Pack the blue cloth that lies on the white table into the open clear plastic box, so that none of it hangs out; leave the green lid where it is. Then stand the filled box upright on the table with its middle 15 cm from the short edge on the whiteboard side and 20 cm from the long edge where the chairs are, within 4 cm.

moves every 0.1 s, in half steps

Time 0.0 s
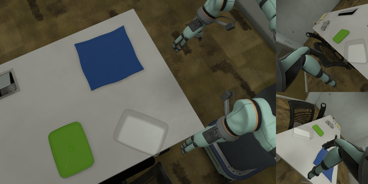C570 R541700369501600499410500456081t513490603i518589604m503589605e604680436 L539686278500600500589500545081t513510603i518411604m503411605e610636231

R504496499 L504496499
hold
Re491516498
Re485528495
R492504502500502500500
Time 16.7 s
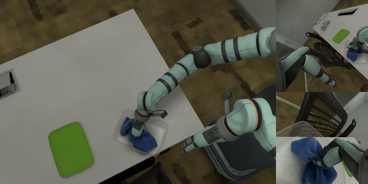C570 R492767299500600499448500415003t519521604i518538604m504535604e558723368 L539686278500600500589500545081t513510603i518411604m503411605e610636232

R503540505
R503522504
hold
hold
hold
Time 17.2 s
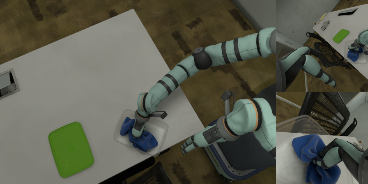C570 R493772300500600499448500415003t519521604i518538604m504535604e559725368 L539686278500600500589500545081t513510603i518411604m503411605e610636232

R504496499t498528489i498485491m500497497
R504494499t496510498i500505501m499515503
R502492500t494488501i501532503m499532503
R502486498t494479500i500537501m499540502
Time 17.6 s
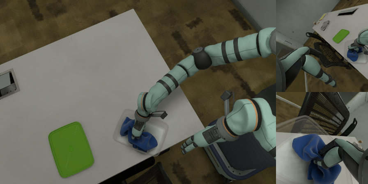C570 R492772300500600500447500415023t515519605i518554607m504554606e559725368 L539686278500600500589500545081t513510603i518411604m503411605e610636232

R504468497t495475499i499533498m500534498
R504450497t498486499i499524495m500523496
R504432497t500496500i500511497m500508498
R504422491502500500500i500501500m500499500
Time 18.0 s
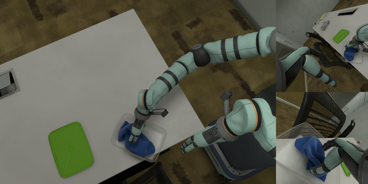C570 R493760299500600500447500415070t512500604i517583603m503582604e557722370 L539686278500600500589500545081t513510603i518411604m503411605e610636232

R501432473505494497500i500495501m500495501
R496454452509488494500i500495502m500496501
R494484432515484493500
R494504424519482492500
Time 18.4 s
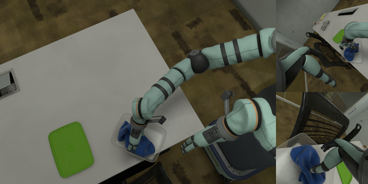C570 R491754288505600509456510411064t513501605i517578605m504577605e552714358 L539686278500600500589500545081t513510603i518411604m503411605e610636232

R498510433517482492500
R502508451511486496500
R503502475
hold
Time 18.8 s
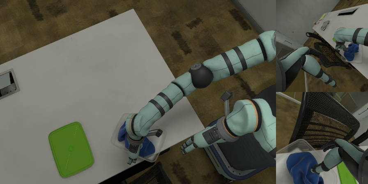C570 R491756279507598516464518408064t513501605i517578606m504577605e551706341 L539686278500600500589500545081t513510603i518411604m503411605e610636232

hold
hold
hold
hold
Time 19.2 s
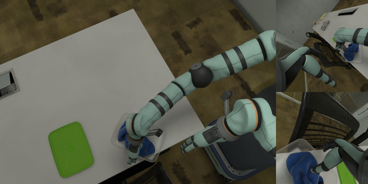C570 R491756279507598516464517408064t513501605i517578606m504577605e551706341 L539686278500600500589500545081t513510603i518411604m503411605e610636232

R502502479496504501500t500504500i500496500m500495501
R501510463495508503500
R503526473m500495500
R506540491498502502500t500503500i500496500m500495500
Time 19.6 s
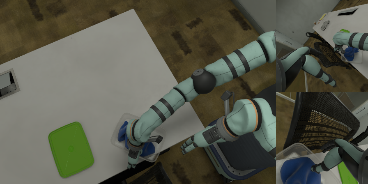C570 R490761274506599513460515409056t513505605i517574606m504572606e553705334 L539686278500600500589500545081t513510603i518411604m503411605e610636232

R506542501t500503500m500495500
R505536505t500503500i500496500m500495500
R507518505t500503500i500496500m500495500
R507502507t500504500i501496500m500495500
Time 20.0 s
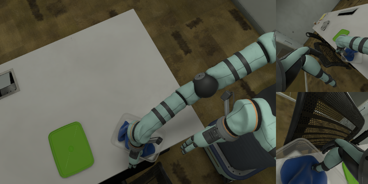C570 R490768274506599513460514409047t513508605i517569606m504566606e554706331 L539686278500600500589500545081t513510603i518411604m503411605e610636232

R509494506i501496500m500494500
R507494507t500504500i500495500m500494500
Rt500504500i500495500m500494500
R507494503t500504500i500494500m500494500
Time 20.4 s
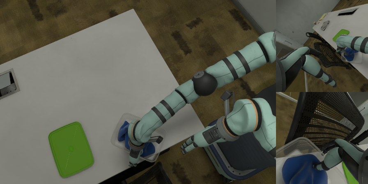C570 R491768275506599513460514409036t513512605i518563606m504559606e554707333 L539686278500600500589500545081t513510603i518411604m503411605e610636232

R507494503t500505500i500494500m500494500
Rt500505500i500494500m500494500
Rt500505500i500494500m500494500
Rt500505500i500494500m500494500
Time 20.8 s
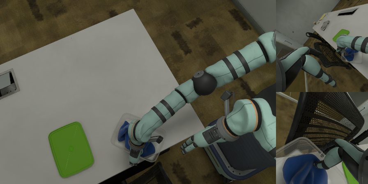C570 R491768275506599513460514409024t513518605i518556606m504552606e554708334 L539686278500600500589500545081t513510603i518411604m503411605e610636232

Rt500506500i500494500m500494500
Rt500506500i500494500m500494500
Rt500506500i500494500m500494500
Rt500506499i500493499m500494499
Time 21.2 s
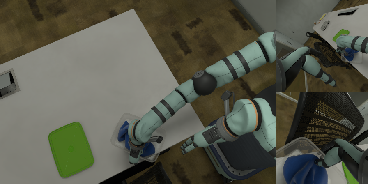C570 R491768275506599513460514409012t513523605i518550606m504546606e554708334 L539686278500600500589500545081t513510603i518411604m503411605e610636232

Rt500507499i500493499
Rt500506500i500494500m500500499
Rt500506500i500496500
Rt500507500i500495499
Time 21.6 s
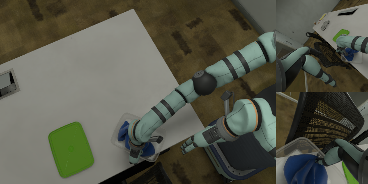C570 R491768275506599513460514409005t513527606i518544606m504545605e554708334 L539686278500600500589500545081t513510603i518411604m503411605e610636232

Rt500508499i500499499
R506496501t500507498i499496499m500498499
Rt501518494i498489496m500494498
Rt503528487i498481491m500490495
R507490503t505534482i498476488m501488494
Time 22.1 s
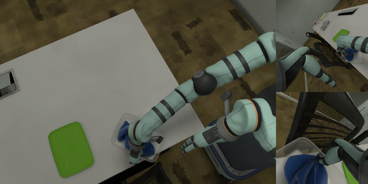C570 R491768275506599513460514409001t512529605i517543606m503544605e554708334 L539686278500600500589500545081t513510603i518411604m503411605e610636232

R507474503t505534482i498477488
R510460508t505534482
R517452521m500488494
R524456538i497478488
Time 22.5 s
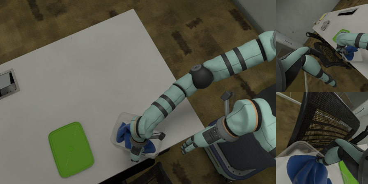C570 R493760278505599513460514409001t512529605i518541605m505544605e553710342 L539686278500600500589500545081t513510603i518411604m503411605e610636232

R532474557502500498500t505535482
R539490572505500495500
R540500577
R539502580504500497500
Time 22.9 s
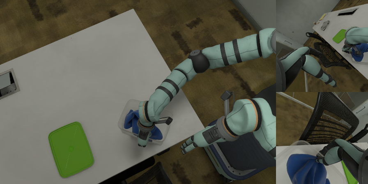C570 R501759294506599515460516410000t512529605i518541605m504543606e554717361 L539686278500600500589500545081t513510603i518411604m503411605e610636232

R537502582505500497500
R537502578
R532502567504500497500
R526502556505498497500
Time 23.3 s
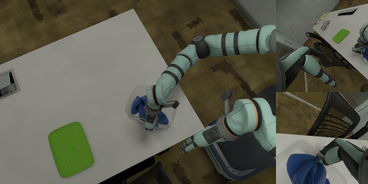C570 R507759308507598517460518410000t512529605i518541605m504543606e558720378 L539686278500600500589500545081t513510603i518411604m503411605e610636232

R521502543
R514500528502500498500i497478488
R509498512
hold
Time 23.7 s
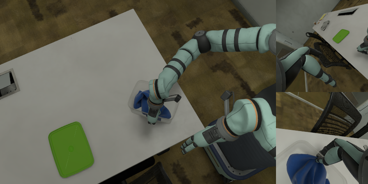C570 R510760315508598518461520410000t512529605i518541605m504543605e560720384 L539686278500600500589500545081t513510603i518411604m503411605e610636232

hold
R504510499502500500500
R504526501
R506532501
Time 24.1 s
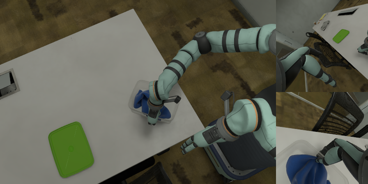C570 R510765315509598519461521410000t512529605i518541605m504543605e561722384 L539686278500600500589500545081t513510603i518411604m503411605e610636232

R506528501
R504514501
R504502499
hold
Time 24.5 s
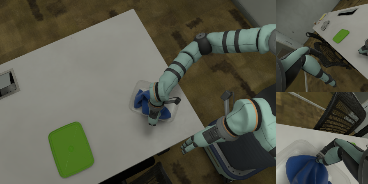C570 R511768315508598519461521410000t512529605i518541605m504543605e562724384 L539686278500600500589500545081t513510603i518411604m503411605e610636232

hold
Rt505535482i497479488
R502494498t503522490i499490495m500499497
R501490496t501496499i501513501m499515501
R503484495t501477500i500530501m499532502
R503470495t501473500i498534500m499528501
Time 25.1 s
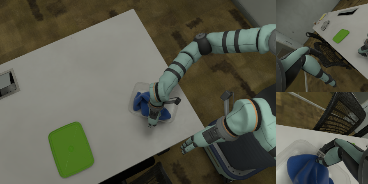C570 R511767315509598519461521410016t512525605i520552606m504556606e561723384 L539686278500600500589500545081t513510603i518411604m503411605e610636232

R501454496i498523499m500517499
R501436496t500490499m500506498
R499422494t500498499i499501499
R496416489
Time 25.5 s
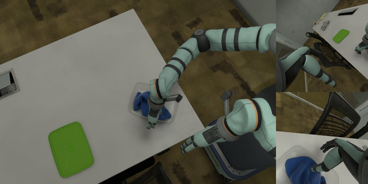C570 R510754314508598519461521410058t513504605i518574605m503574605e558717384 L539686278500600500589500545081t513510603i518411604m503411605e610636232

R492414483
R491416475
R490420469
R492434473
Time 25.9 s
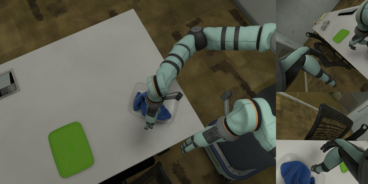C570 R508739310508598519461521411057t513505604i517574605m503574605e552707380 L539686278500600500589500545081t513510603i518411604m503411605e610636232

R496452480
R500472488
hold
hold
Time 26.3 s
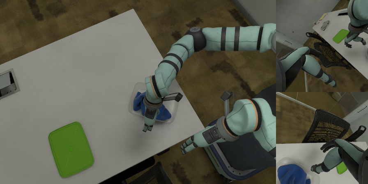C570 R507730306509598519461521410057t513505604i517574605m503574605e550703377 L539686278500600500589500545081t513510603i518411604m503411605e610636232

hold
hold
hold
hold
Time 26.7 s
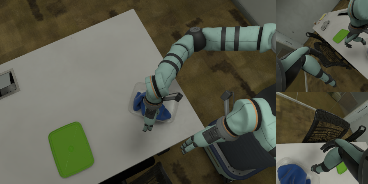C570 R507730306509598519461521410057t513505604i517574605m503574605e550703377 L539686278500600500589500545081t513510603i518411604m503411605e610636232

hold
hold
